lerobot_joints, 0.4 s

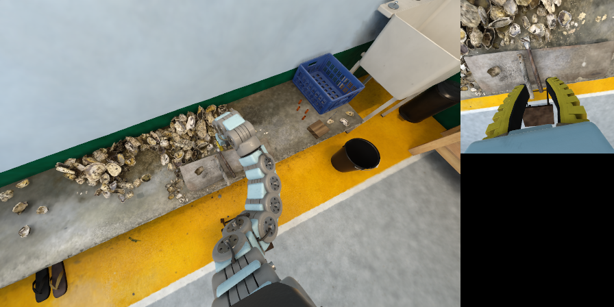R joints -6 7 30 24 63 -38 5, 594 -143 255, 0 0 -100, 9 -100 0, 36. Torso joints 132. Base. Camera 271 -23 1025, 33 -15 -93, -41 -91 0
{"j1.pos": -5.6, "j2.pos": 7.5, "j3.pos": 30.3, "j4.pos": 23.7, "j5.pos": 62.6, "j6.pos": -38.3, "j7.pos": 4.9, "grip.pos": 39, "t1.pos": 131.8, "forward.pos": 0.0, "left.pos": 0.0, "turn_left.pos": 0.0}

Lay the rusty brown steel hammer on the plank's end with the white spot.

{"j1.pos": -5.8, "j2.pos": 7.4, "j3.pos": 30.4, "j4.pos": 23.6, "j5.pos": 62.6, "j6.pos": -38.2, "j7.pos": 4.9, "grip.pos": 38, "t1.pos": 92.6, "forward.pos": 0.0, "left.pos": 0.2, "turn_left.pos": 0.0}
